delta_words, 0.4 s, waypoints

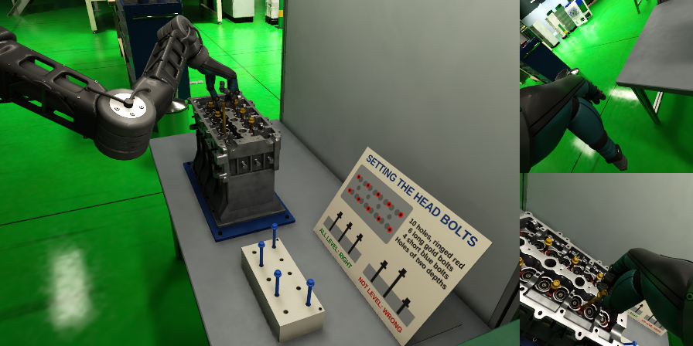R -102 412 1020, 3 100 -1, 93 -3 37, 4, tips 15 37 124, 24 57 125, 6 56 125, -10 44 56. L -594 619 1272, 0 100 0, -31 0 -95, 96, tips 15 12 123, 21 -106 124, 4 -106 125, -13 -107 122. Camera 782, 0 54 84, 100 0 0

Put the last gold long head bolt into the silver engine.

R right 1 down 26 tipaway 1 tipright 1 close 4t501513495i499494498m500492496r500500500 L right 1 down 1 tipaway 0
